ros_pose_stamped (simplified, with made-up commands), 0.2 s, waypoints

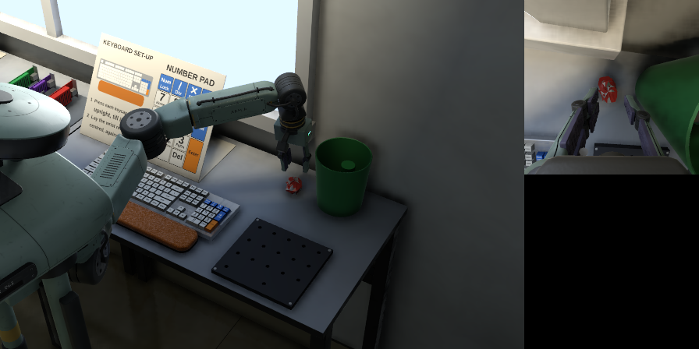R 887 -42 893, 14 -1 -99, 29 -96 5, 42. Base. Camera -333 -977 2169, 57 50 -65, 66 -75 1
pose: {position: {x: 0.8867, y: -0.0418, z: 0.8926}, orientation: {x: 0.986, y: 0.149, z: 0.066, w: 0.017}}
gripper: {position: 0.0421}
base: {forward: 0.0000, left: 0.0000, turn_left: 0.000}

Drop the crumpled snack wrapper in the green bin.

pose: {position: {x: 0.8865, y: -0.0417, z: 0.8877}, orientation: {x: 0.987, y: 0.148, z: 0.068, w: 0.016}}
